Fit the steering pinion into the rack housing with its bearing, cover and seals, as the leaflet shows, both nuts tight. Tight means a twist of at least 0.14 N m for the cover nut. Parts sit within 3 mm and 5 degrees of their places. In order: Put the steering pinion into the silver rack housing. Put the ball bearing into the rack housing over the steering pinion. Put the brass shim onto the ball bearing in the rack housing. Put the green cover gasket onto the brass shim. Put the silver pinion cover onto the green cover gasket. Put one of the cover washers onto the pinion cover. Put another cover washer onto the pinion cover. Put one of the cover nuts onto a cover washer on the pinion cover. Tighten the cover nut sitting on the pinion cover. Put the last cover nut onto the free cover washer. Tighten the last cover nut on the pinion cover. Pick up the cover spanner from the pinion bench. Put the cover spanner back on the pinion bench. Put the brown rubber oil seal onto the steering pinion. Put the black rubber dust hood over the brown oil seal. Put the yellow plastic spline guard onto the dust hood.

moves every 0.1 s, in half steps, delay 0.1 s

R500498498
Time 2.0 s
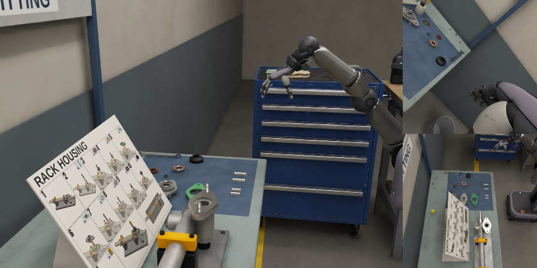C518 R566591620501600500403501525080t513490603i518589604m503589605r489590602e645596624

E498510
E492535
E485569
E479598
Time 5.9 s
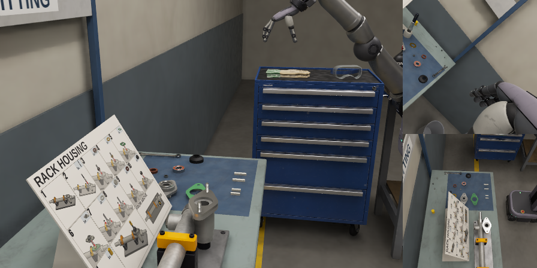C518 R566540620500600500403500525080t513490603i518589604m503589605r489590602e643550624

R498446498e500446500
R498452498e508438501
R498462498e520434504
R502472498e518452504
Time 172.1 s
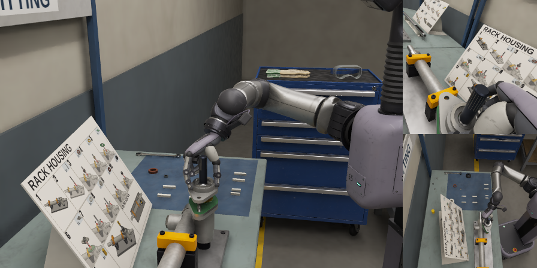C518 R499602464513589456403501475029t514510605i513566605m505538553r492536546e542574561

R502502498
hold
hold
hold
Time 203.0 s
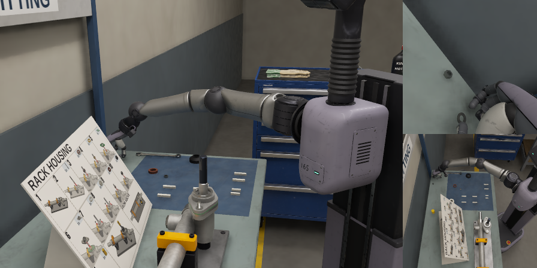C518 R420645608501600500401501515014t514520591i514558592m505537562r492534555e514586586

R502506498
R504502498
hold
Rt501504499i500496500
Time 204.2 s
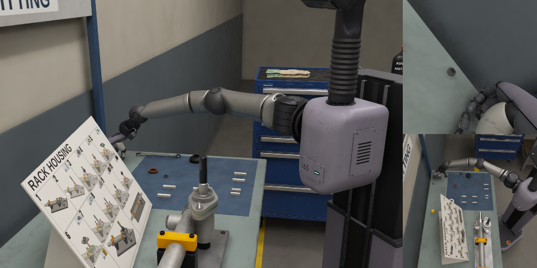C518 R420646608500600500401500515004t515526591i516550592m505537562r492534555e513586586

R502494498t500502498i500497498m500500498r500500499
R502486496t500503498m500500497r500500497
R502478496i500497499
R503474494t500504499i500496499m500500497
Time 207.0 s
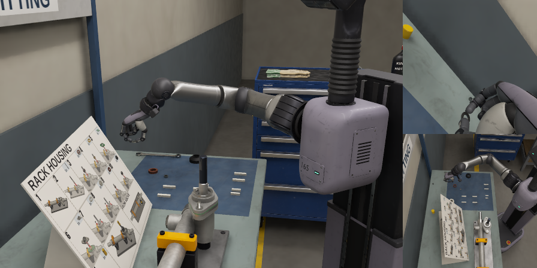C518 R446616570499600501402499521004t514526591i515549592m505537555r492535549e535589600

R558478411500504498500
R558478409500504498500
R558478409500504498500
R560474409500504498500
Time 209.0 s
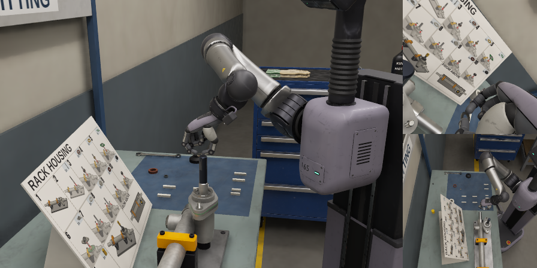C518 R498596487500600501406500535004t514526591i515548592m505537554r492535548e511540553

R517534449
R508538473
R505538488
R502534498
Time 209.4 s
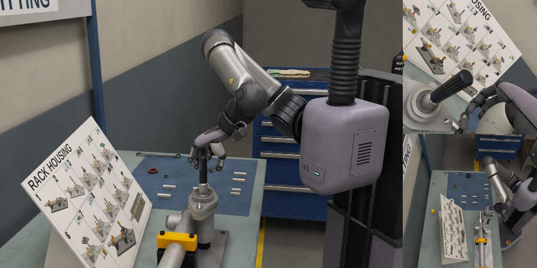C518 R501602477500600500406500535004t515526592i516548591m505538554r492536548e510537541

R502526500
R502514500
hold
hold
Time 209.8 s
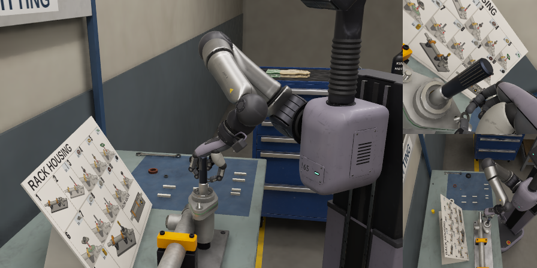C518 R501607477500600500406500535004t515526592i516548591m505538554r492536548e509538539

hold
R498500498
R496502498
R498504498
R500504498
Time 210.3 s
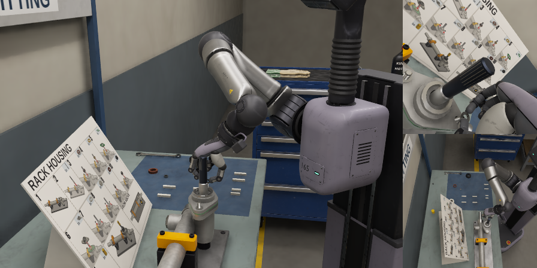C518 R501607477500600500406500535004t515526592i516548591m505538554r492536548e509538539

R502506498e492508497
R502506498
R500506500
R500504500
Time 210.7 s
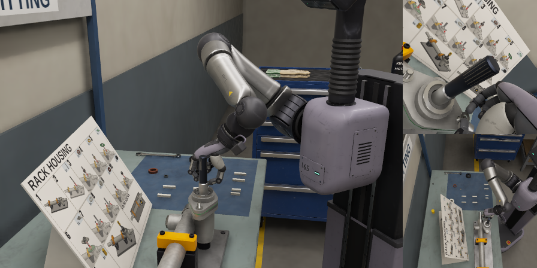C518 R501608476500600500406500535004t515526592i516548591m505538554r492536548e508540538

R500504500
R500506498
R500506498
R502508498
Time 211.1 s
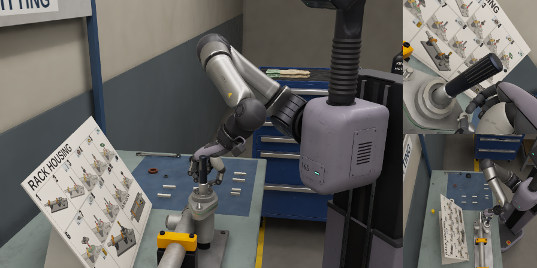C518 R501609477500600500406500535004t515525592i516548591m505538554r492536548e508540538

R502508498
R502508498
R502506498t501506497i500497499
R502504498
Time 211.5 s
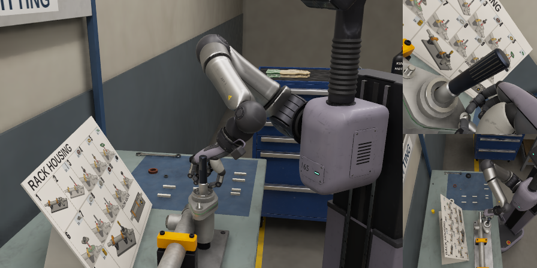C518 R501611477500600500406500534004t515525592i516548591m505538554r492536548e507540538

hold
R500500500
R500500500i501495498
hold
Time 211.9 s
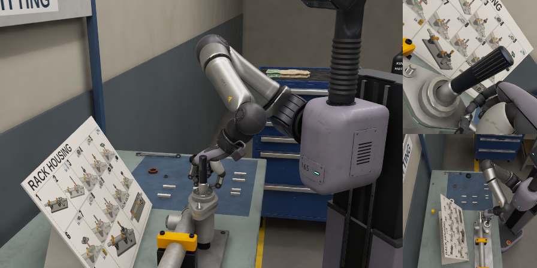C518 R501611477500600500406500534004t515526591i515548592m505538554r492536548e507540537

Ri501496498
hold
hold
Rt500503499i500498499
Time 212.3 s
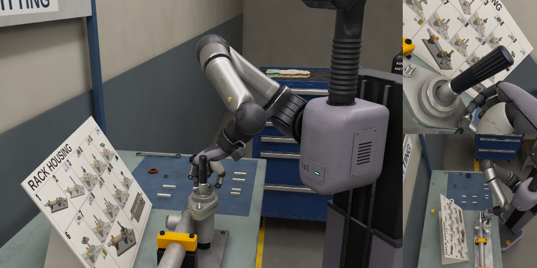C518 R501611477500600500406500534003t515526591i516548592m505538554r492536548e507540538

Rt500500499i499500500
Rt500498500i500502500
Rt500497500i500503500
Rt500496500i500505500
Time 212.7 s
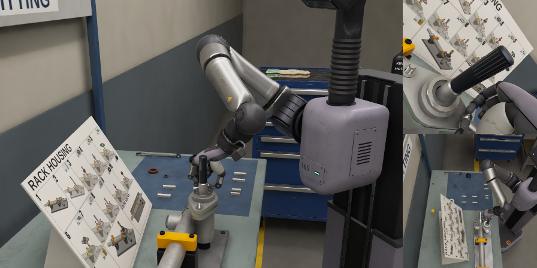C518 R501612477500600500406500535004t515526591i515548592m505538554r492536548e507540538

Rt500494501i499509500m500499503r500499503
Rt500497500m500500505r500498505
Rt499499500m500500505r500498505
Rm500500505r500499504
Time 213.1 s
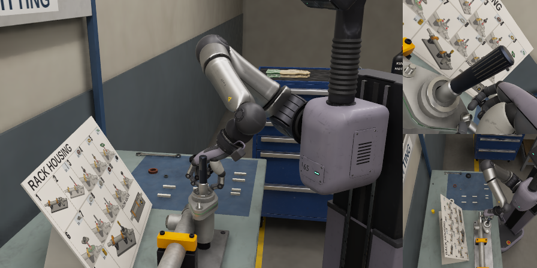C518 R501612477500600500406500535013t515520591i515556592m505537556r492535550e507540538

Rm500499504r500500503
hold
hold
R502496498
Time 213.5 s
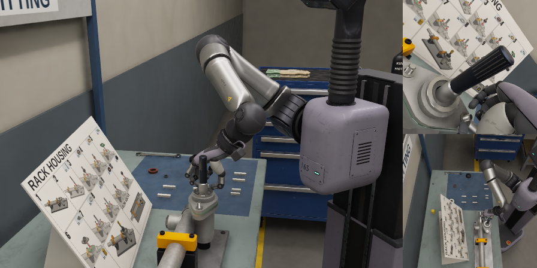C518 R501612477500600500406500535013t514521591i514558592m505536562r492534555e507540538

R502490500
R502482500
R500472498
R500460500
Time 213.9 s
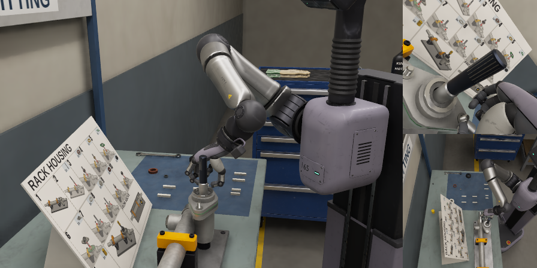C518 R501610477500600500406500534013t514521591i514558592m505536562r492534555e508540538

R500448502
R490448517e509494537
R472456542
R468472547
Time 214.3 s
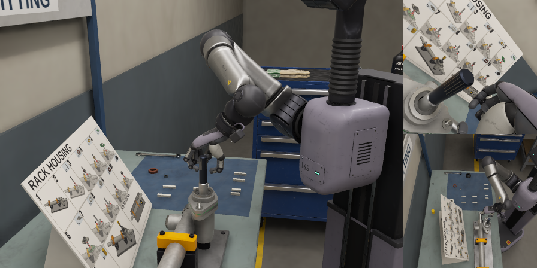C518 R500601479500600500406500534013t514521591i514558592m505536562r492534555e510538542

R477488534
R493496511
hold
hold
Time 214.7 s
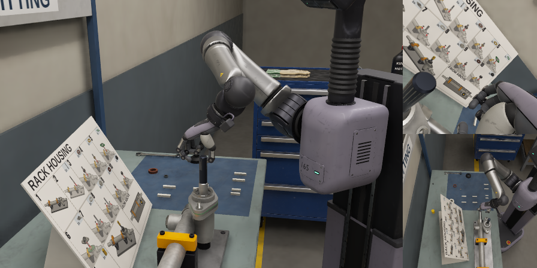C518 R496599484501600500406501534013t514521591i514558592m505536562r492534555e510539550

hold
R475494532
R450490562e503534575
R436492583
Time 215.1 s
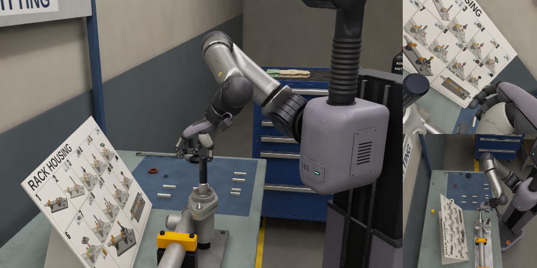C518 R493598487500600500406500534013t514521591i514558592m505536562r492534555e511539552

R438502589
R452516590502496500500
R465528593502494500500
R477534598502492500500e529594603
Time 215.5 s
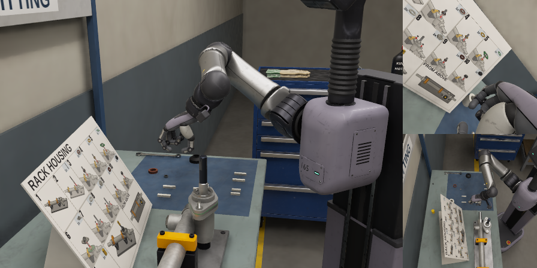C518 R482599504501600500406501533013t514521591i514558592m505536562r492534555e513549570

R479534603500492500500
R481538601500492500500
R479542597500492502500
R477544594502492500500
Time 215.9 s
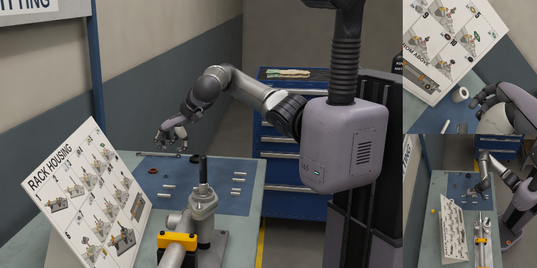C518 R478606522501600500404501528013t514521591i514558592m505536562r492534555e519567588

R475540596502494500500
R473540600502494500500
R473540600502494500500
R475540602502492500500
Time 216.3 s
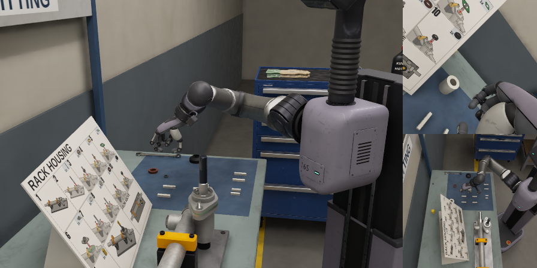C518 R473614540501600500403501524013t514521591i514558592m505536562r492534555e531592597

R477540600502492500500
R483552595
R490564587
R499572576
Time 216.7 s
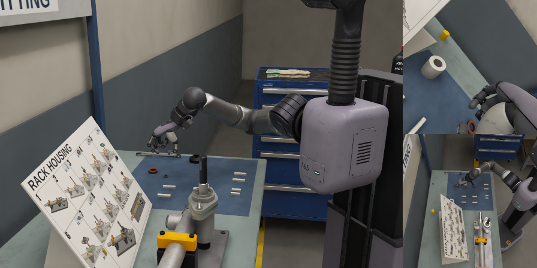C518 R469622558501600500402501520013t514521591i514558592m505536562r492534555e544608599

R502572562
R504568543
R504562524
R501550508e525518492
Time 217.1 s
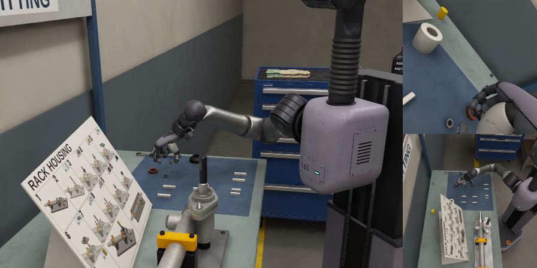C518 R469635569501600501402501520013t514521591i514558592m505536562r492534555e556615598

R502536500
R500518496
hold
R500502498
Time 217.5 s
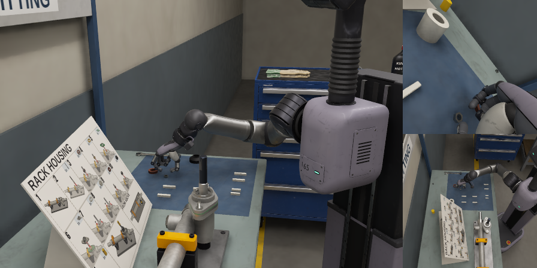C518 R470641570501600501402501520013t514521591i514558592m505536562r492534555e559618596

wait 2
R500498498
hold
R498498498
hold
R498498498
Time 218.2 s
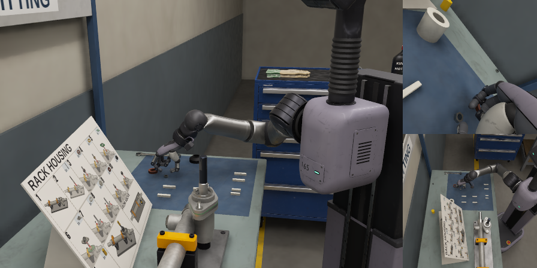C518 R470642570501600501402501520013t514521591i514558592m505536562r492534555e559618596

hold
hold
R498504498500498502500
R496510496
R496514496500498500500
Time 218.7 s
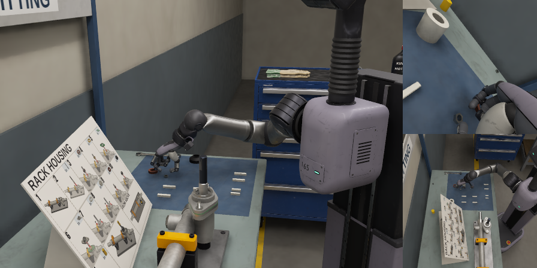C518 R469642570501600501402500519013t514521591i514558592m505536562r492534555e559618596

R498516498
R500516498
R502516498
R502512498
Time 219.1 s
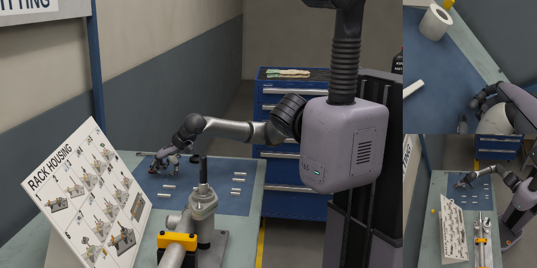C518 R469645570501600501402501518013t514521591i514558592m505536562r492534555e560618596

R500508498
R500504498
hold
Rt501504499i500496500
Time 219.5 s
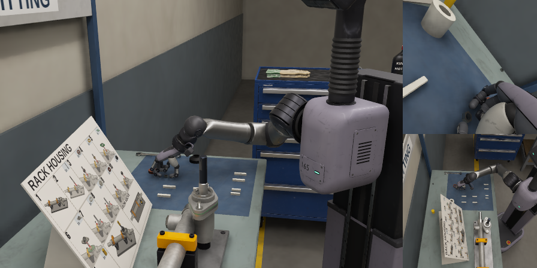C518 R469646570500600501402500519013t514521591i514558591m505536562r492534555e560618596

Rt500505499i500495500
hold
Rt500503500i500496500
Ri500496501
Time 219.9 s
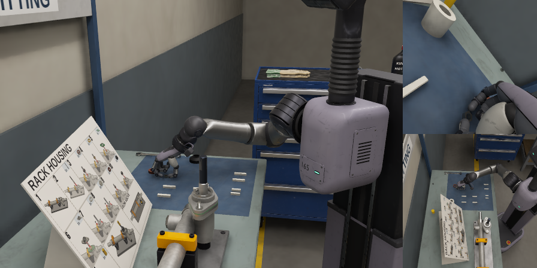C518 R469647570501600501402500519007t514525590i515553591m505536562r492534555e560618596

Ri500496501
Rt500502500i500496500
Rt500499500i500499500
Rt500501499i500498499m500500499r500500499
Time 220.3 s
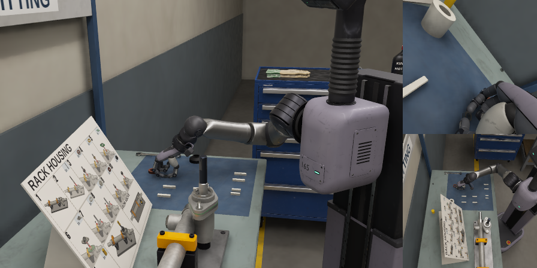C518 R469646570500600501402500519003t514527591i515550592m505536562r492534555e560618596

R500494498t501503498i501497498m500500497r500500497
R498484498t501504498i501496498
R498478498i501496499m500500497
R496476498m500500497r500500498
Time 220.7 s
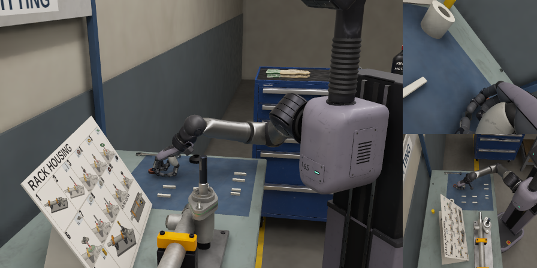C518 R469645570501600501402501519003t515527590i516549591m505536559r492534552e560618596

R498476498t500504499r500500498
R498478496m500500497r500500498e492502499
R500484498r500501498
R500492498
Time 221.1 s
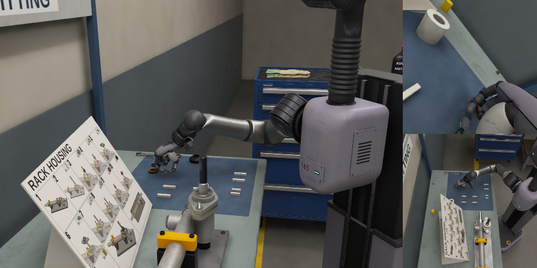C518 R469641570501600500402500518003t514527590i516549592m505536556r492534550e559617597

hold
Rm500501499r500501499
hold
R500498498
R498488496500498500500
R499478494500496500500
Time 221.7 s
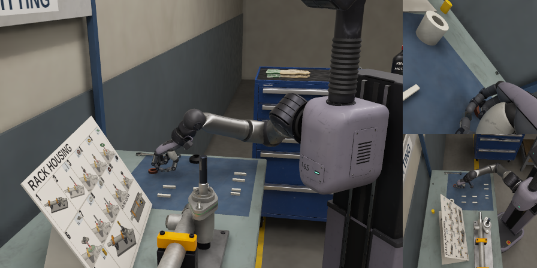C518 R469641570501600501402501519003t514527590i516549592m505537554r492536548e558618597

R499462488500494500500
R501450486500492500500
R503438486500488500500
R503430484500486500500
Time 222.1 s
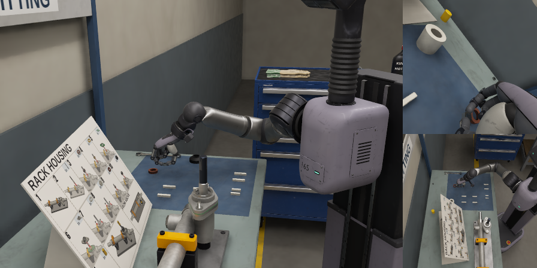C518 R469634568500600500401500514003t514527590i516549592m505537554r492536548e556616597

R502424478500480500500e467482505
R501424470500476500500
R500432460500468500500
R499444450500464500500
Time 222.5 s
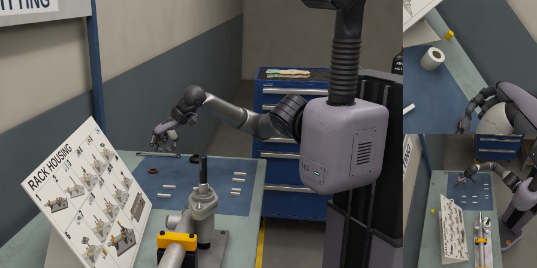C518 R469620564500600500400500501003t514527590i516549592m505537554r492536548e551612598

R499450442500460500500
R500454438500460500500
R500454436500460500500
R498456436500460500500
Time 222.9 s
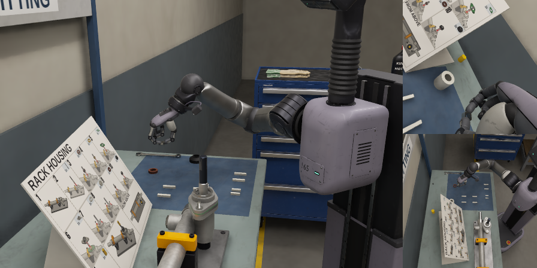C518 R469611554500600501403500477003t514527590i516549592m505537554r492536548e544606599

R496456435500458500500
R494458435500458500500
R496458435500460500500
R498458436500460500500t501503499i500496498
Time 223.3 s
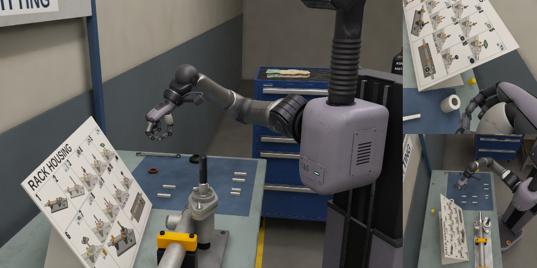C518 R468603542500600501412500452003t514527590i516549592m505537554r492536548e537598599

R500458438500460500500
R501458440498458500500
R501458440498458500500
R502460438500458500500
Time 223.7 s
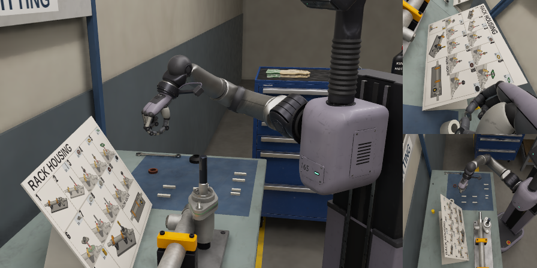C518 R468596531500600501428501431003t515527590i515548592m505537554r492536548e530588597

R504464434500460500500
R508470432500460500500
R512478429498460500500
R517484427500460500500
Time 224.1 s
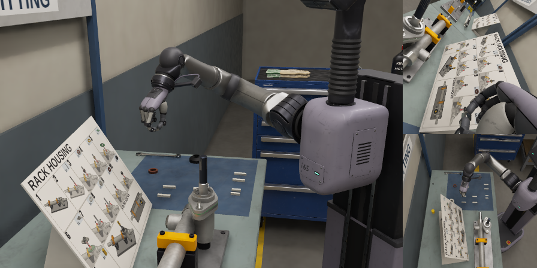C518 R470590519500600501448501415003t515527590i515548592m505537554r492536548e524576593

R521490426500460500500
R521492424500460500500
R521490422498458500500
R519490423498458500500
